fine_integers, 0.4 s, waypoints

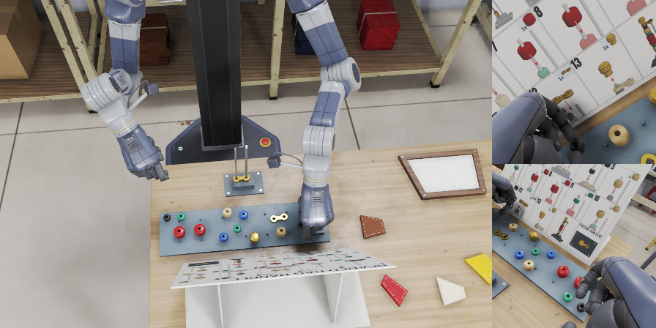R 457 -152 133, -9 34 -94, 96 26 1, 17, tips 17 24 107, 17 70 108, 6 43 74, -10 40 66, -21 39 59. L 604 178 41, 0 -9 -100, -100 0 0, 5, tips 18 -32 107, 18 -60 109, 7 -43 67, -10 -40 60, -21 -41 54. Base. Camera 1102 -10 1101, -55 5 -83, 9 100 0
45675,-15202,13320,-17267,-22634,-3146,1722,1740,2419,10683,1689,6967,10771,627,4317,7439,-1029,3998,6581,-2116,3906,5932,60417,17820,4133,21806,-21731,970,477,1756,-3176,10680,1799,-5977,10854,660,-4328,6729,-959,-4016,5952,-2138,-4081,5397,0,0,0

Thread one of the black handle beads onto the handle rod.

45662,-15225,13340,-17270,-22636,-3150,1734,1774,2353,10681,1684,6953,10813,628,4318,7449,-1036,3988,6580,-2080,3911,5937,55098,13571,10475,21788,-21733,930,0,1754,-3305,10550,1900,-5476,10552,661,-4431,6456,-1055,-4190,5749,-2134,-4168,5183,3,5,1
